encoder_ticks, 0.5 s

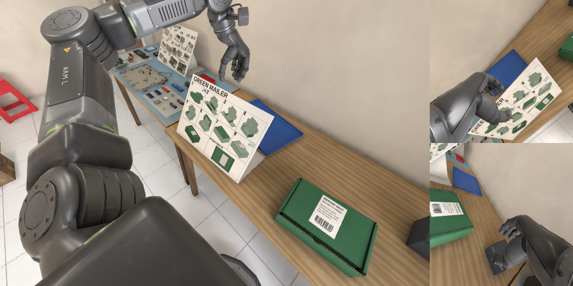R joints 64 86 -70 114 96 -33 -14, 447 -327 1004, 21 15 -97, 79 56 26, 50, tips 15 14 124, 21 79 125, 4 79 125, -12 79 122, -27 82 109. L joints 123 62 -109 87 102 -78 6, 487 373 1137, -25 9 -97, -92 29 26, 51, tips 15 -14 124, 21 -80 126, 4 -79 125, -12 -80 122, -28 -82 109. Torso joints 328. Base. Head 42 48. Camera 58 53 1418, 49 45 -75, 67 -74 -1
2775,3026,1253,3343,3144,1672,1891,50,15,14,124,21,79,125,4,79,125,-12,79,122,-27,82,109,3450,2753,804,3038,3204,1156,2115,51,15,-14,124,21,-80,126,4,-79,125,-12,-80,122,-28,-82,109,328,0,0,2048,2526,2592

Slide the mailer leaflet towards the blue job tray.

done
